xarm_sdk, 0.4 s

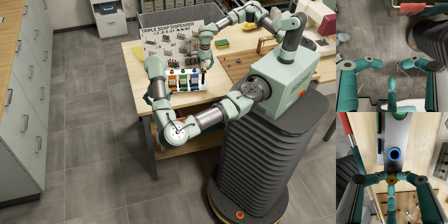R 506 -48 135, 0 0 -100, 43 -90 0, 26, tips 0 -21 144, 15 11 146, -21 10 146. L 321 460 314, 0 0 -100, 0 -100 0, 44, tips 0 30 132, 26 -15 133, -26 -15 133. Base. Camera -363 997 1231, 51 -44 -74, -68 -73 -4
right.set_servo_cartesian([506.3, -47.6, 134.6, 179.8, 0.0, 25.5])
right.set_gripper_position(154)
right.move_thumb(0.0, -20.6, 143.9)
right.move_index(15.0, 11.3, 145.5)
right.move_middle(-21.0, 9.8, 145.6)
left.set_servo_cartesian([321.4, 459.8, 314.1, 179.8, 0.0, -0.2])
left.set_gripper_position(263)
left.move_thumb(0.0, 30.0, 132.3)
left.move_index(26.1, -14.7, 132.6)
left.move_middle(-26.3, -14.6, 132.8)
base.move(0.0, 0.0, 0.0)

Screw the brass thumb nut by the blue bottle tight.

right.set_servo_cartesian([504.5, -45.5, 134.4, 180.1, -0.2, 83.4])
right.set_gripper_position(128)
right.move_thumb(0.0, -20.3, 143.8)
right.move_index(12.1, 4.5, 143.1)
right.move_middle(-21.1, 10.5, 145.6)
left.set_servo_cartesian([321.2, 460.1, 314.2, 179.8, 0.0, -0.2])
left.set_gripper_position(261)
left.move_thumb(0.0, 29.5, 132.3)
left.move_index(26.2, -14.8, 132.5)
base.move(-0.1, -0.1, 0.0)
